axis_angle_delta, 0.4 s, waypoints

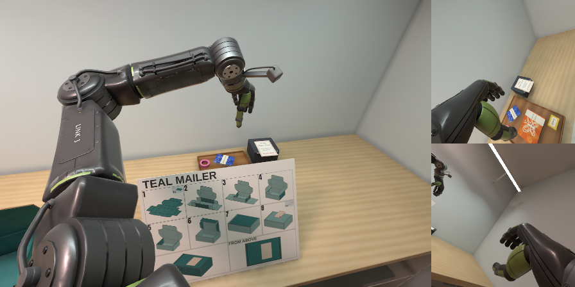R 445 -366 1082, 69 58 -43, 33 27 90, 44, tips 14 17 124, 21 77 125, 4 77 125, -12 77 122, -27 80 109. L 498 409 1181, 7 2 -100, -91 -40 -7, 74, tips 15 -2 124, 21 -91 125, 4 -92 125, -12 -92 122, -28 -93 108. Base. Head 49 36. Camera 79 66 1456, 54 61 -58, 75 -66 0

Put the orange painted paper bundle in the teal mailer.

right position: 0.1 0.0 0.0; gripper: 4.5; thumb: 0.0 0.0 0.0; index: 0.0 0.0 0.0; middle: 0.0 0.0 0.0; little: 0.0 -0.1 0.0
left position: 0.0 0.6 -0.2; rotation: 0.58 0.29 0.76 0.5; gripper: 7.5; thumb: 0.0 0.0 0.0; index: 0.0 0.0 0.0; middle: 0.0 0.0 0.0; ring: 0.0 0.0 0.0; little: 0.0 0.0 0.0
base: 0.0 0.0 0.0
